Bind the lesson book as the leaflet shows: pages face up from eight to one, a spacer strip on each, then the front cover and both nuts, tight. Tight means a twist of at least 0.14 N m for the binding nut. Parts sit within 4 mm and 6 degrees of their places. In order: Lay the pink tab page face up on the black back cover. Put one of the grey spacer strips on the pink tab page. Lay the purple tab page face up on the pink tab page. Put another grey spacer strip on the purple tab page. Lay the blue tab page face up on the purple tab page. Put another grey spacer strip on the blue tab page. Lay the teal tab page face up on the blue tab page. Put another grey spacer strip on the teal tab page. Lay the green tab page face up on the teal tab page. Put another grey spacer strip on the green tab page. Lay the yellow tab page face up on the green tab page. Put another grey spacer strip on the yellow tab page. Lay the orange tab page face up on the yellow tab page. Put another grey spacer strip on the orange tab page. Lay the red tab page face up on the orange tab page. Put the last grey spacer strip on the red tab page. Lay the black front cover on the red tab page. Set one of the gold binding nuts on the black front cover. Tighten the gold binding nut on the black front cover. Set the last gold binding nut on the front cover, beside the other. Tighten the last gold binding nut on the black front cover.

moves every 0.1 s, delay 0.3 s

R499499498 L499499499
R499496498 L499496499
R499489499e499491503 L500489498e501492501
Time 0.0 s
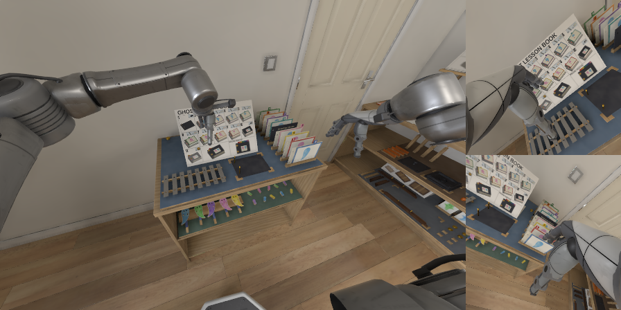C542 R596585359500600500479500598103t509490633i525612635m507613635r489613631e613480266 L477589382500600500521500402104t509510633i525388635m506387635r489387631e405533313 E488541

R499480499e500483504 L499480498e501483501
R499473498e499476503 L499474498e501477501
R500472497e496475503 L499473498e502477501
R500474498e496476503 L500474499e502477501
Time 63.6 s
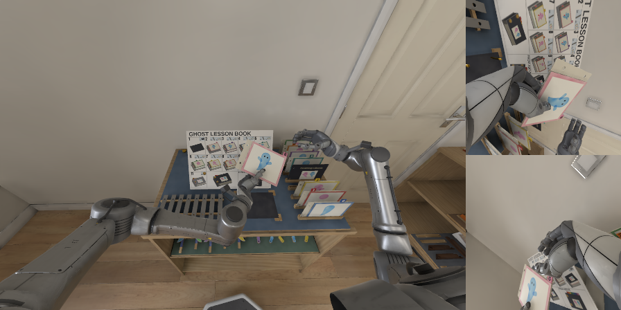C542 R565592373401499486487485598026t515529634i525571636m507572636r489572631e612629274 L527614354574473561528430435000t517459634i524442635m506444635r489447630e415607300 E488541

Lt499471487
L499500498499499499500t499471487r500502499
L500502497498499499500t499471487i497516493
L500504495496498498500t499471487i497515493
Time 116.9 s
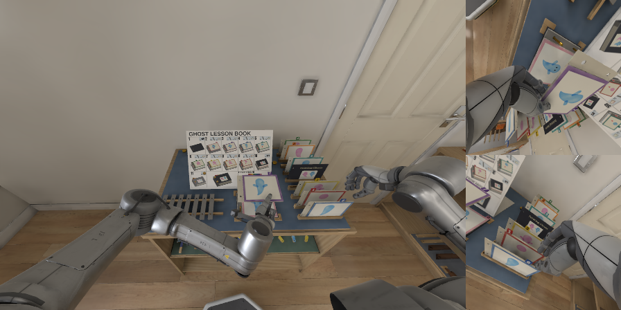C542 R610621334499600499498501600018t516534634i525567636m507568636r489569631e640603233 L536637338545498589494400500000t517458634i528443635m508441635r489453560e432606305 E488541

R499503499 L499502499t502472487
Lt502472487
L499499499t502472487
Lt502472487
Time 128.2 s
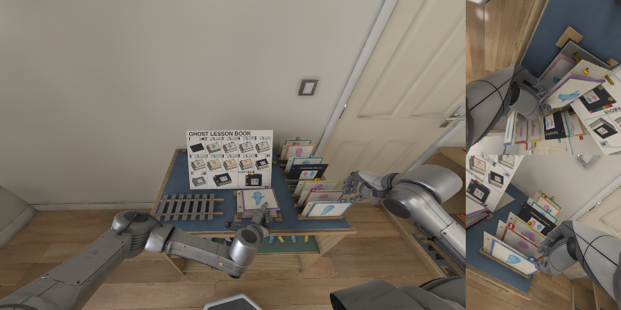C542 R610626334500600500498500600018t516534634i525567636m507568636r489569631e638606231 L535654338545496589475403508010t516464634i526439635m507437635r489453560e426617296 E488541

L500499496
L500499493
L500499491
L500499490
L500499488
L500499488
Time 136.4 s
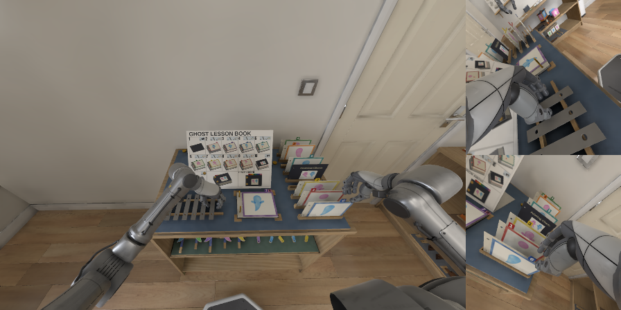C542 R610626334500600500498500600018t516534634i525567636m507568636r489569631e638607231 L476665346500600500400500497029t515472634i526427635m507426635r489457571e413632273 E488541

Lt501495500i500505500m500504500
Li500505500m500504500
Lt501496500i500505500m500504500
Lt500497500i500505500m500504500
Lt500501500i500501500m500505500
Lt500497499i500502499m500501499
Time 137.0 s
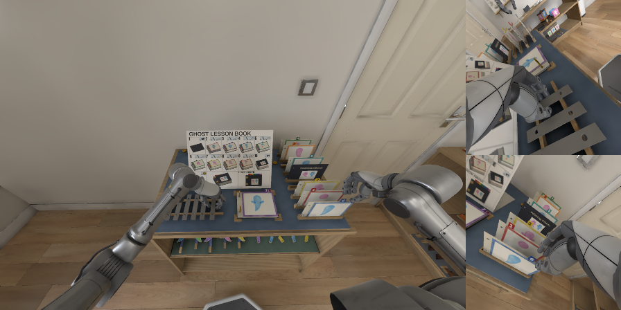C542 R610626334500600500498500600018t516534634i525567636m507568636r489569631e638607231 L476665346500600500400500497021t516468634i526431635m507430635r489457571e413632273 E488541

Lt501492498i499503499m500501499r500500498
Lt501489497i499504499m500501499r500500497
Lt501490498m499503499r500500497
Lt501491498i499506498m499504498r500500497
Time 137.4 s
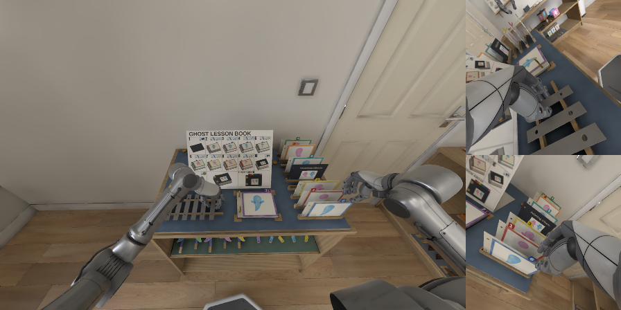C542 R610626334500600500498500600018t516534634i525567636m507568636r489569631e638607231 L476665346500600500400500497019t515468634i526434636m507433635r489457571e413632273 E488541

L499498499t500492498r500500497
L499495499t500492498m500504499r500500497
L500490499t500491497r500499497
L500486499t500491498r500499497
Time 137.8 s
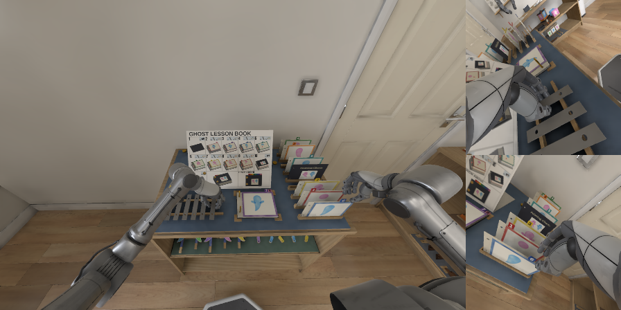C542 R610626334500600500498500600018t516534634i525567636m507568636r489569631e638607231 L476665346500600500400500497017t516466634i525433636m506432635r489456568e413632273 E488541

L503483499t500491498r500499497
L507481499t500491498r500499497
L513480499t500491498i500505499e510497509
L518479499t500491498r500499499
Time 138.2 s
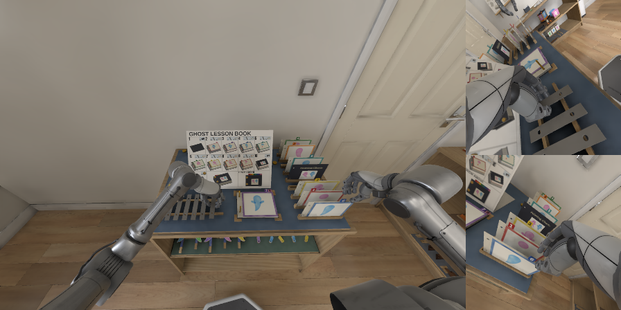C542 R610626334500600500498500600018t516534634i525567636m507568636r489569631e638607231 L476662346500600500400500497017t516466634i525434635m507433635r489456564e413631274 E488541

L523481500t500491498r500499499
L526484501500499500500t500491497e508490517
L527489503t500491497e505488517
L526494503500498500500t500491497e506489516
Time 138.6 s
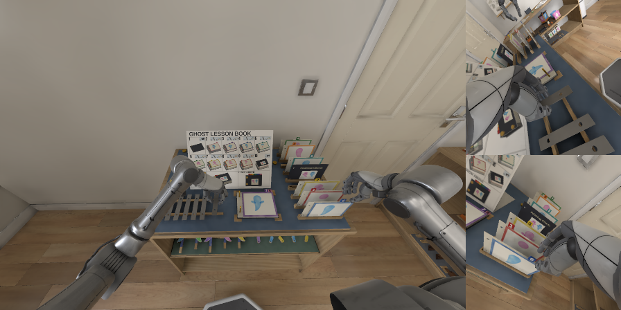C542 R610626334500600500498500600018t516534634i525567636m507568636r489569631e638607231 L480655346500600500400500497017t516466634i526434636m507433635r489455561e416630277 E488541

L525497502t500491498e505490514
L523498502500498499500t500491498e502488514
L520499502t500491498e499487514
L518501502t500491497e502490512
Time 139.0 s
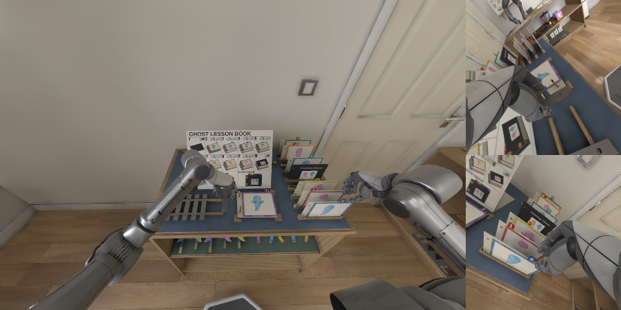C542 R610626334500600500498500600018t516534634i525567636m507568636r489569631e638607231 L492649347500600500400500495017t516466634i526434636m507433635r489454560e419626284 E488541

L516501502t500491497
L514502501500499499500t500491497e505495507
L511503500t500491498e501494506
L507504499t500491498e499494505
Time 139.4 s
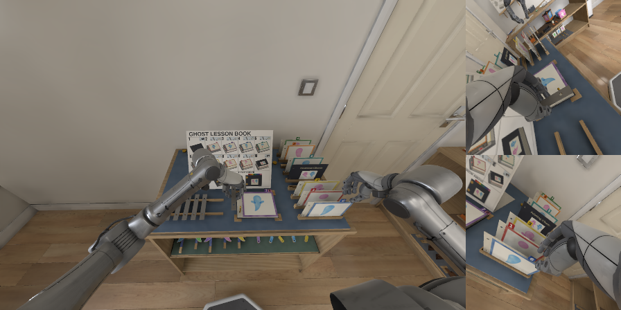C542 R610626334500600500498500600018t516534634i525567636m507568636r489569631e637607231 L500649349500600499400500493017t516466634i526434636m507433635r489454560e419621289 E488541

L505503499t500491498
L503503499t500491498
L502502499t500491497
Lt500491497
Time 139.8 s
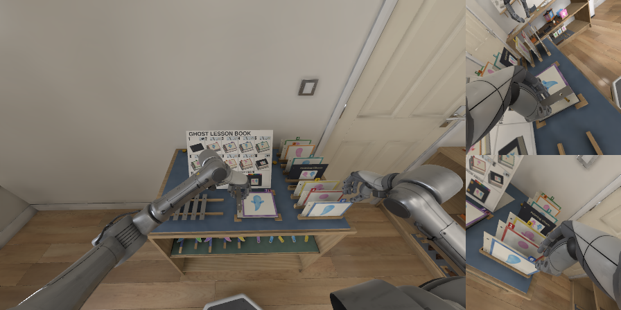C542 R610626334500600500498500600018t516534634i525567636m507568636r489569631e637607231 L506651349500600499400500493017t516466634i526434636m507433635r489454560e420619292 E488541

Lt500491498
Lt500492498
Lt500491498
L500500499t500491498
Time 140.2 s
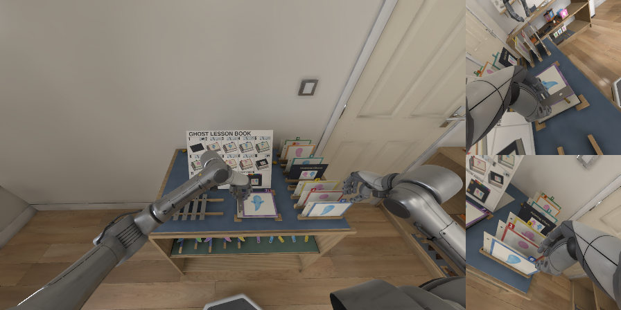C542 R610626334500600500498500600018t516534634i525567636m507568636r489569631e637607231 L507652349501600499400501493017t516466634i526434636m507433635r489454560e421619292 E488541

L500501498501499500500t500491498
L500503498t500491498
L499504499t500491497
L499504499t500491497
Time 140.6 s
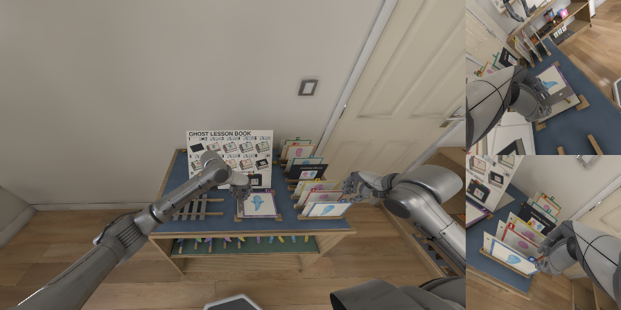C542 R610626334500600500498500600018t516534634i525567636m507568636r489569631e637607231 L507652349501600499400501493017t516466634i526434636m507433635r489454560e421619292 E488541

L499504499t500491497
L499505499t500492498
L499505499t500492498
L500504499t500492498e499498502
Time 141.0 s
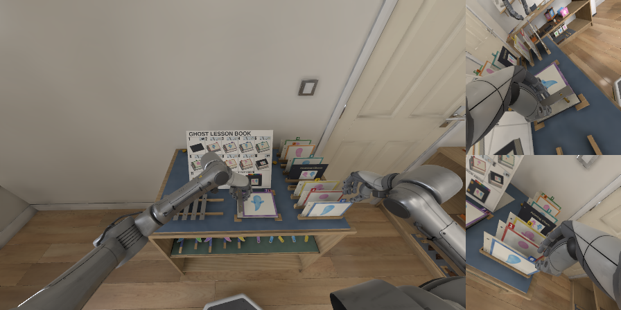C542 R610626334500600500498500600018t516534634i525567636m507568636r489569631e637607231 L508654349501600500400501492017t516466634i526434636m507433635r489454560e421620291 E488541

L500504499t500491498
L499505499t500491498e495494505
L499505499t500491498
L499504499t500491497e496494504
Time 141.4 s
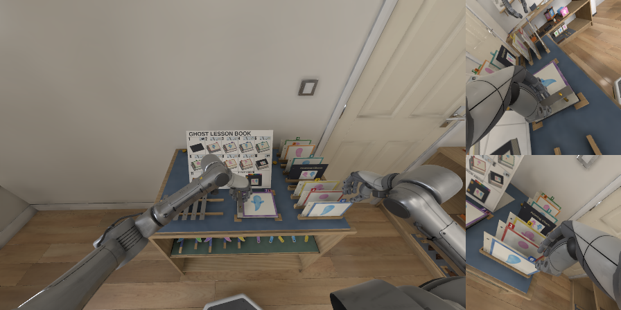C542 R610626334500600500498500600018t516534634i525567636m507568636r489569631e637607231 L508656349501600500400501492017t516467634i526434636m507433635r489454560e421620291 E488541

L500504499t500491497
L499504499t500491498
L499505498t500491498
L499505498t500491498
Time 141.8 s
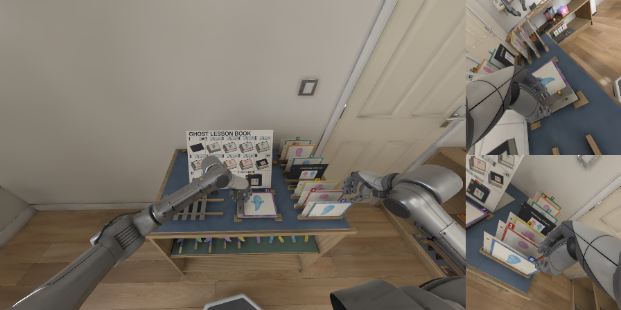C542 R610626334500600500498500600018t516534634i525567636m507568636r489569631e638607231 L508659349501600500400501492017t516467634i526434636m507433635r489454560e419619292 E488541

L500504499t500491498
L500503499t500491498
L499501499t500491498i498505498
Lt500491497
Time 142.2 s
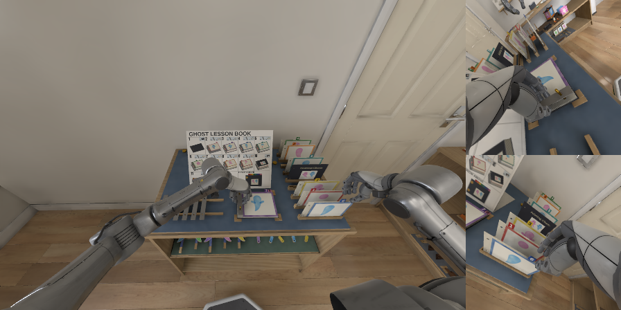C542 R610626334500600500498500600018t516534634i525567636m507568636r489569631e637607231 L507661349501600500400501492017t516467634i526434636m507433635r489454560e419619292 E488541

Lt500491497
Lt500491498
Lt500496499i500502499m500502499
Lt500500501i501500500m500500501
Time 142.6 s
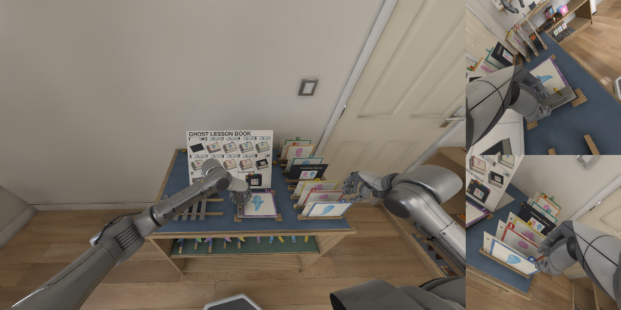C542 R610626334500600500498500600018t516534634i525567636m507568636r489569631e637607231 L508662349501600500400501492017t516467634i525434635m507433635r489454560e419619291 E488541

Lt500501500i500499500m500499500
hold
Lt500500499i499499500m500499499
Lt500501500i500499500m500498500
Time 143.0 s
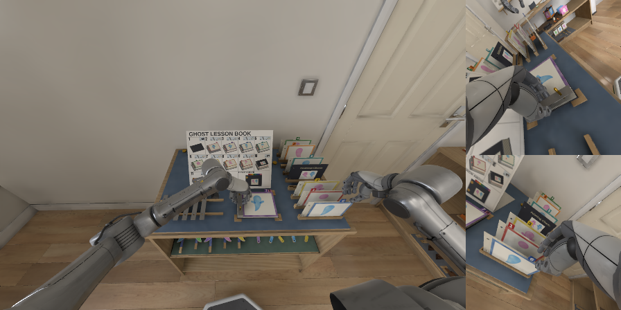C542 R610626334500600500498500600018t516534634i525567636m507568636r489569631e637607231 L508662349501600500400501492018t516468634i525434635m507432635r489454560e419619291 E488541

Lt499505500i500495500m500495500r500500501
Lt499504500i500494500r500502505
Lr500503507
Lr500502507
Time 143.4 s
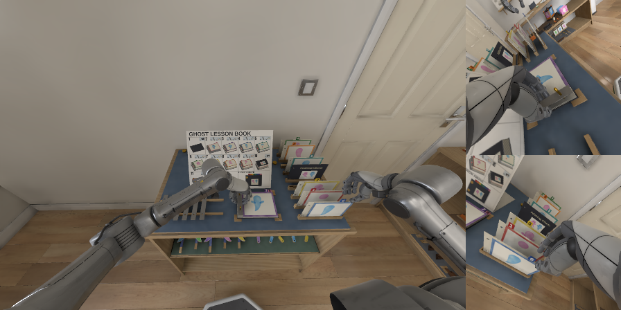C542 R610626334500600500498500600018t516534634i525567636m507568636r489569631e637607231 L507662349501600500400501492021t515469634i525432635m507431635r489454560e419619291 E488541

Li501500500r500501506
Lr500500504
hold
hold
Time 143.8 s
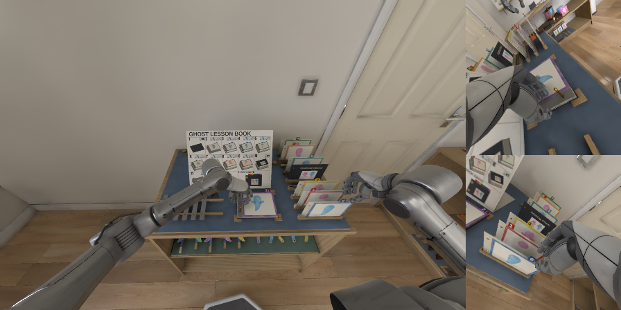C542 R610626334500600500498500600018t516534634i525567636m507568636r489569631e637607231 L507662349501600500400501492030t515473634i525426635m507427635r489457567e419619291 E488541

L500494499
L499488499
L499481499
L499476499
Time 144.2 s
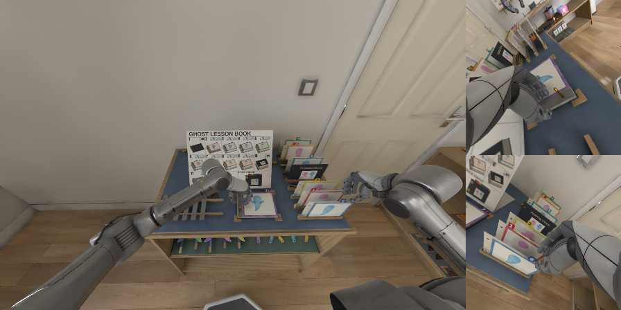C542 R610626334500600500498500600018t516534634i525567636m507568636r489569631e637607231 L507662349501600500400501492030t515473634i526427635m507427635r489457571e419619291 E488541

L500473499
L500474499
L500478499
L500484499
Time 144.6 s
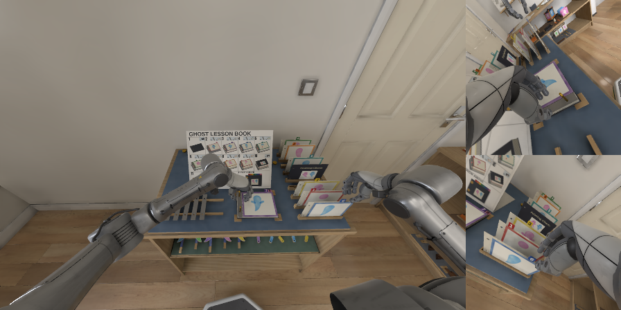C542 R610626334500600500498500600018t516534634i525567636m507568636r489569631e637607231 L507654349501600500400501492030t515473634i526427635m507427635r489457571e418617293 E488541

L500491499
L499496499
hold
hold
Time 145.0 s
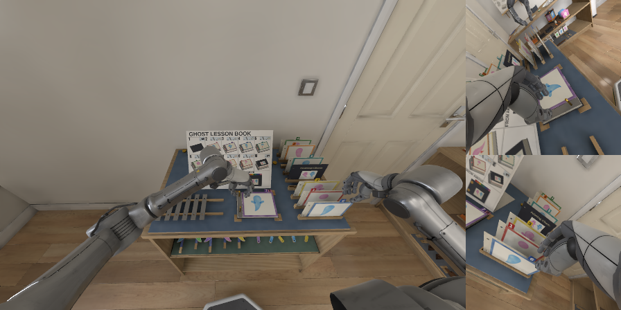C542 R610626334500600500498500600018t516534634i525567636m507568636r489569631e637607231 L508646349501600500400501492030t515473634i526427635m507427635r489457571e417614296 E488541

R499504499
R500510499
R500516499
R499518498500499499500
R499518499
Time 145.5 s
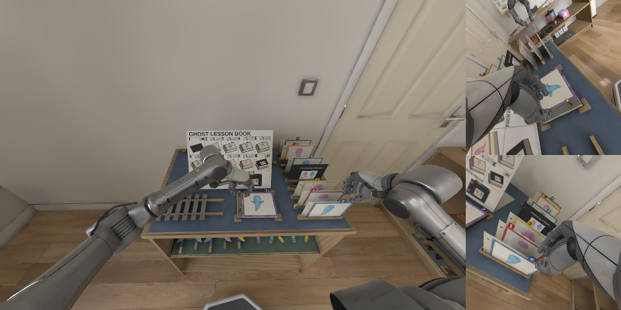C542 R610626334500600500498500600018t516534634i525567636m507568636r489569631e637607231 L508646349501600500400501492030t515473634i526427635m507427635r489457571e417614296 E488541

R500516499
R500513499
R500511499
R500508499
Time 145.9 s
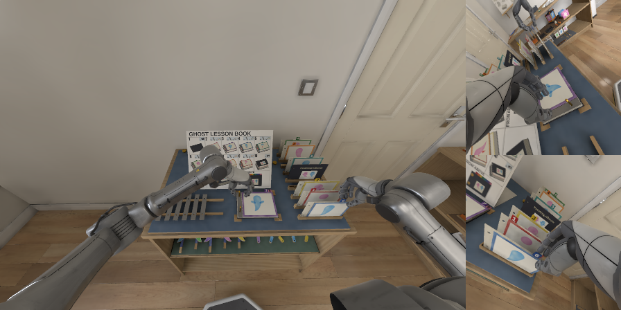C542 R610634334500600499497501600018t516534634i525567636m507568636r489569631e635610229 L508646349501600500400501492030t515473634i526427635m507427635r489457571e417614296 E488541

R499505499
hold
hold
hold
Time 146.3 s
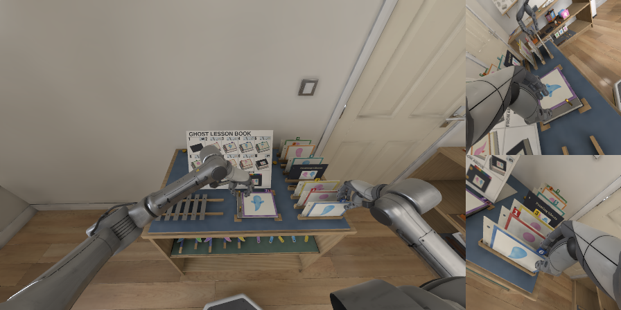C542 R611639334500600499497501600018t516534634i525567636m507568636r489569631e633612227 L508646349501600500400501492030t515473634i526427635m507427635r489457571e417614296 E488541

Rt501505500i500496500m500496500r500497500
Rt501506500i500494500m500495500r500495500
Rt501506500i500494500m500494500
Rt501505500i500494500m500494500r500495500
Rt501505500i500494500m500494500r500495500
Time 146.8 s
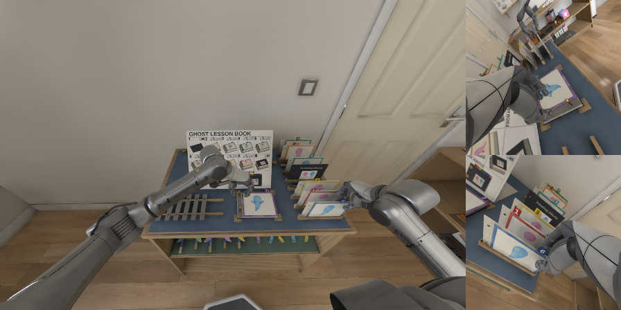C542 R610640334500600499497501600013t516536635i525565636m507566636r489567631e633613227 L508646349501600500400501492030t515473634i526427635m507427635r489457571e417614296 E488541

Rt501505500i500494500m500494500r500495500
Rt501506498i499496498m500498499r500494500
Rt502516494i498491496m500497497r500493500
Rt503525489i497488494m499495496r500494499
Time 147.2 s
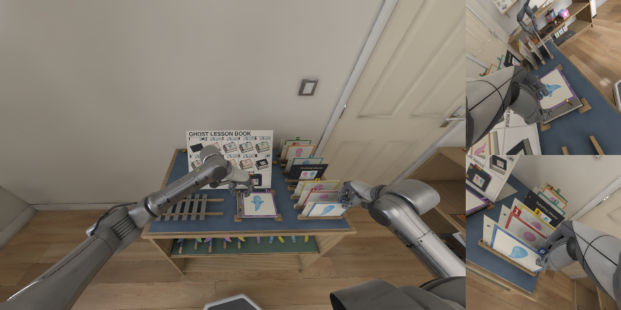C542 R610640334500600499497501600002t517541635i525559637m507559636r489561631e633613227 L508646349501600500400501492030t515473634i526427635m507427635r489457571e417614296 E488541

Rt503527488i498486494m499494497r500495498
Rt503526488r500494497
Rt503525489 Lt500503500i500496500m500496500
R499497499t503525489 L499498499501501501500
